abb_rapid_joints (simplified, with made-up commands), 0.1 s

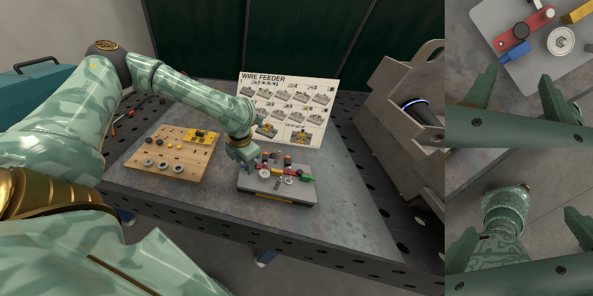R joints 135 50 -88 123 -98 127 -147, 335 -195 333, 0 0 -100, 0 -100 0, 110. L joints 117 46 -117 121 107 -73 -109, 452 171 103, 17 -13 -98, -40 -92 5, 53. Torso joints 304. Base. Head 35 44. Camera 147 47 493, 59 41 -70, 57 -82 0
T_ROB_R: MoveAbsJ [135.2,50.1,-87.9,123.3,-97.8,126.5,-147.3], v10, fine, tool0;
T_ROB_R: g_MoveTo 110.0;
T_ROB_L: MoveAbsJ [117.1,45.8,-117.3,120.8,106.9,-72.7,-108.9], v10, fine, tool0;
T_ROB_L: g_MoveTo 53.3;
Set_torso [304.0];
Set_base [0.0,0.0,0.0];
Set_head [35.0,44.1];

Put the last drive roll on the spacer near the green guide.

T_ROB_R: MoveAbsJ [134.8,50.0,-87.7,123.3,-98.1,126.7,-147.3], v20, fine, tool0;
T_ROB_L: MoveAbsJ [119.6,54.5,-121.5,125.0,107.0,-74.1,-102.9], v400, fine, tool0;
Set_torso [305.0];
